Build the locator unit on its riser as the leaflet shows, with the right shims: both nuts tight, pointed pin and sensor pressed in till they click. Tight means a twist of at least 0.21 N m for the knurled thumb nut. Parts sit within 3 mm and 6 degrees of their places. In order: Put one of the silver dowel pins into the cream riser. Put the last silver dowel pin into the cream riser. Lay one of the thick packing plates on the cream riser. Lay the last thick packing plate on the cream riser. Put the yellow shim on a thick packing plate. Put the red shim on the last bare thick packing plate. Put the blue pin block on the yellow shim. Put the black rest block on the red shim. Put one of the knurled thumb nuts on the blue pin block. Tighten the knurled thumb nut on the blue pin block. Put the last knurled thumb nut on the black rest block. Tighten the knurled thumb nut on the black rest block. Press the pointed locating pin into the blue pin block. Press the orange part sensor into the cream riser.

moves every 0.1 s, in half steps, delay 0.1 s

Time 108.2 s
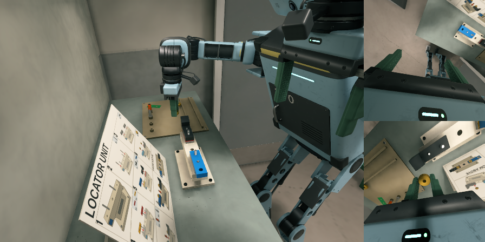C531 R491599426500600500487500401029e506555503 L549545326499600500463500593110e611527296

R535486400498482500500
R535488400498480500500
R537492400500480500500
R537498400500480500500
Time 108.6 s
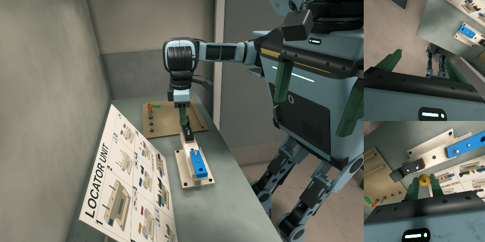C531 R498596405500600500501500400029e505553483 L549545326499600500463500593110e611527296

R532510407500482502500
R530520419498484502500
R521530441498488500500
R512534463500492500500
